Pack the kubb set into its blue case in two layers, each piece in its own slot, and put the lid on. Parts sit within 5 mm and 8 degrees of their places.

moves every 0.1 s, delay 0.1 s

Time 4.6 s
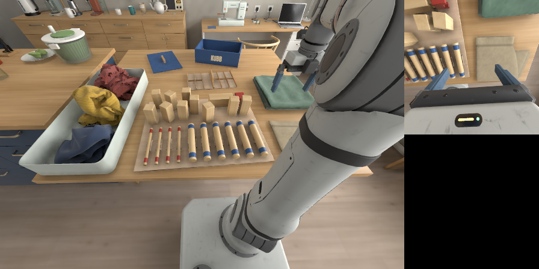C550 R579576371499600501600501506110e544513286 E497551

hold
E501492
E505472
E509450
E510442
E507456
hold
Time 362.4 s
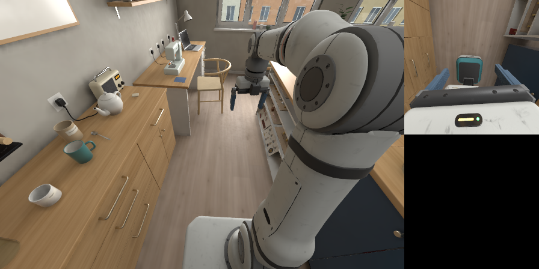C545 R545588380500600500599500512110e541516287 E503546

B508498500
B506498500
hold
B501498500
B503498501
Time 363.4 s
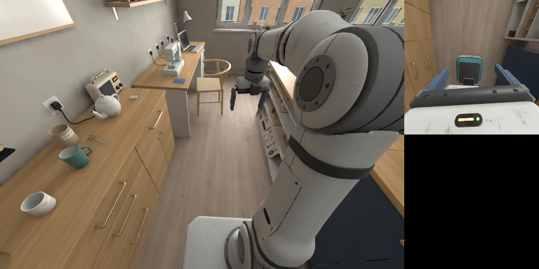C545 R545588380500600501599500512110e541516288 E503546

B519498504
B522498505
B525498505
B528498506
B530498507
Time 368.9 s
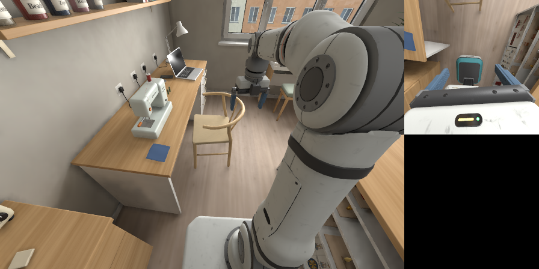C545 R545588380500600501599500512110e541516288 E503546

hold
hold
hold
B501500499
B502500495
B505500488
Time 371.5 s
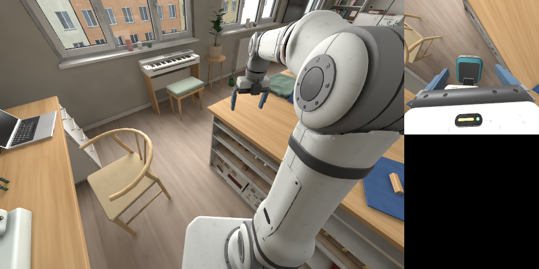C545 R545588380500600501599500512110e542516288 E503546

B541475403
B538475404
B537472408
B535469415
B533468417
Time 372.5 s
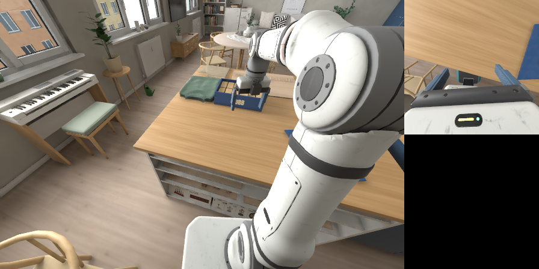C545 R545588380500600500599500512110e541516288 E503546

B519455458
B515455464
B512454472
R500500500 B508453481
B505452488
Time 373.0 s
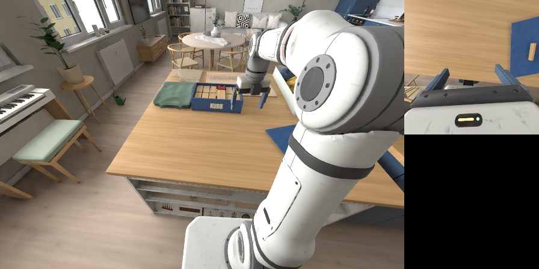C545 R545588380500600501599500512110e541516288 E503546

B502451495
hold
hold
hold
hold
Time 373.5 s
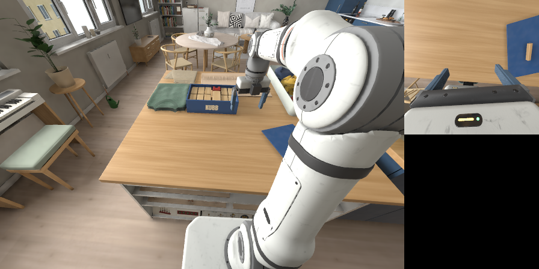C545 R545588380500600501599500512110e541516288 E503546

hold
hold
B500500500
B506500500
B515500499
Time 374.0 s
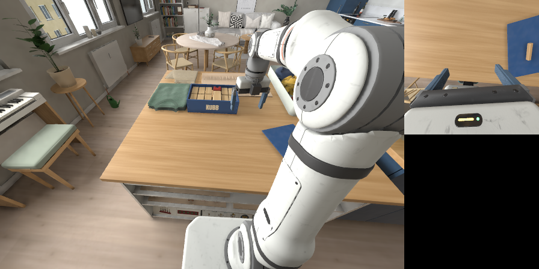C545 R545588380500600501599500512110e541516288 E503546

B523500498
B524501504
B518501505
hold
hold
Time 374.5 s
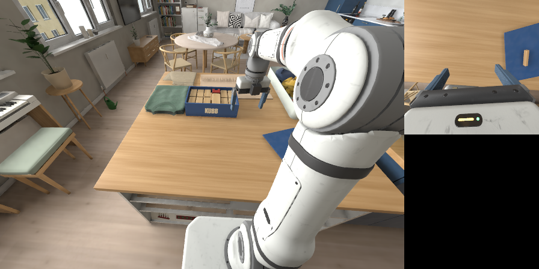C545 R545588380500600500599500512110e541516288 E503546

hold
hold
hold
hold
R494503514502501499500 B500500500
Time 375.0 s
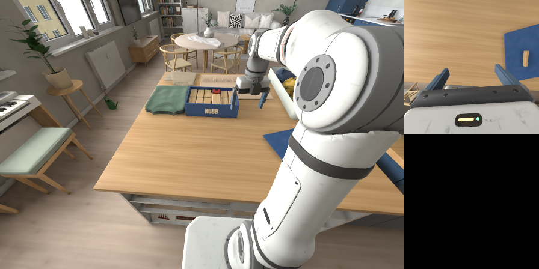C545 R545588380500600501599500512110e541516288 E503546

R488508530505502498500
R482513546508503497500
R479514554511504497500
R476515560513504498500
R475516562515504498500
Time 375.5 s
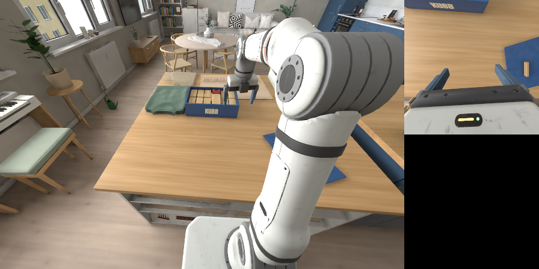C545 R538592398504599511600496507110e539519300 E503546

R475516561517504499500
R475515561518504500500
R475514561517503501500
R475515561516502502500
R475515560515502503500
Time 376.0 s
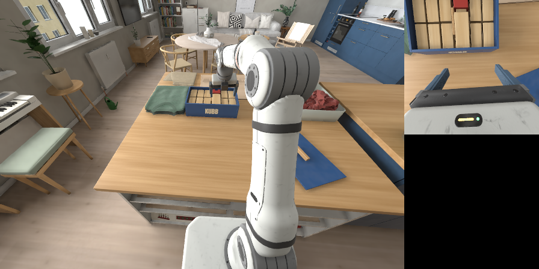C545 R524601430506592538600494498110e533528318 E503546

R476515557514501503500
R481513544510500503500
R487509529506500502500
R494503516504500501500
R497501507
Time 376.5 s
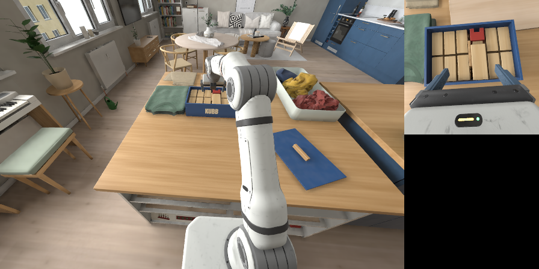C545 R513608455503584554600500495110e528541333 E503546

hold
hold
hold
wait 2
R511502490500503500500
R524505479500507500500
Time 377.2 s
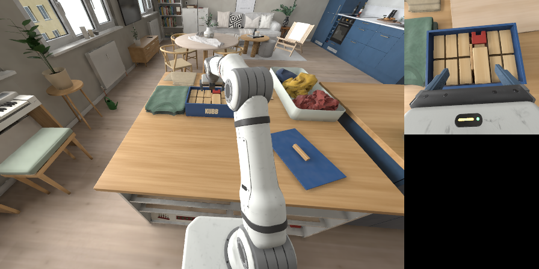C545 R512609457503583556600500495110e528542334 E503546

R538507467499511500500
R545509460498514499500
R548510457498516499500
R549510456499518499500
R550510456499520499500
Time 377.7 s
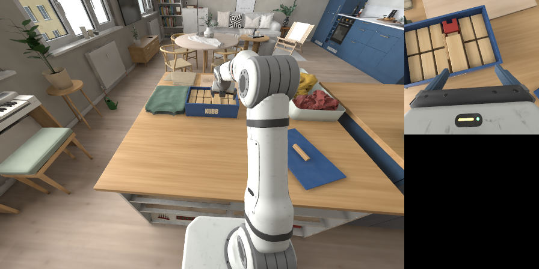C545 R532613440515584553597499475110e534532323 E503546

R550510456499520499500
R550510456499520499500
R550510456499521499500
R549509456499521499500
R549510456500520499500
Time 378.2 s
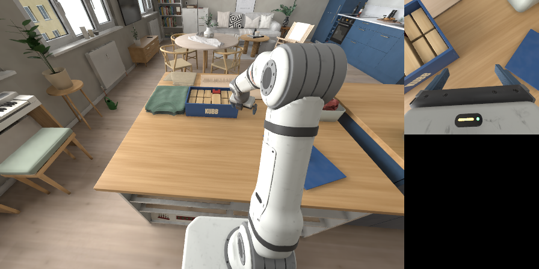C545 R559618417533584543581498442110e540524311 E503546

R549510455500519499500
R549510455500519499500
R549510456500518499500
R549510456501517499500
R549510456501516500500
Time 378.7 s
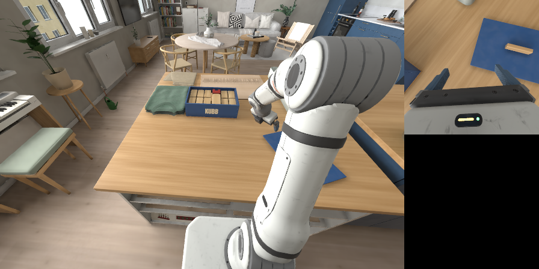C545 R585624394547583530556498418110e546521303 E503546

R548510457501515500500
R547511458501513500500
R545512460501511500500
R535510469500508500500
R524508480500506500500
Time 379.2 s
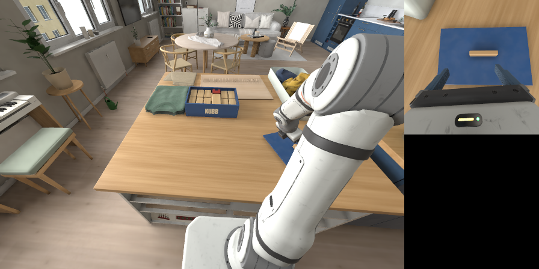C545 R611630372552583519534500406110e554519297 E503546

R513505490
R505502496
R501500499
hold
hold
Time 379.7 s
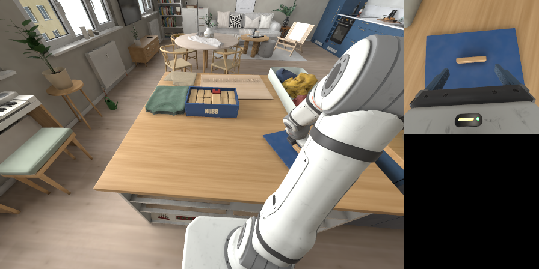C545 R618632366553583516529500404110e556520297 E503546

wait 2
R508513503500501500500
R517526506
R520531507
R517526505
R514521504
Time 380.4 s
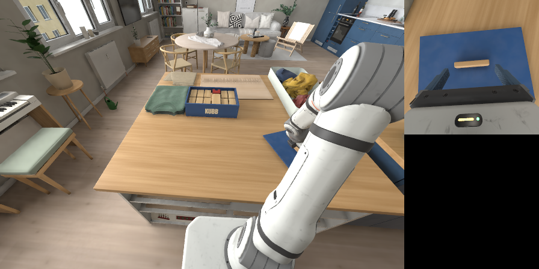C545 R624641368553583516528500404110e562524304 E503546

R512518504500500500460
R507511502500500500460
R502503500500500500460
hold
R500500500500500500460
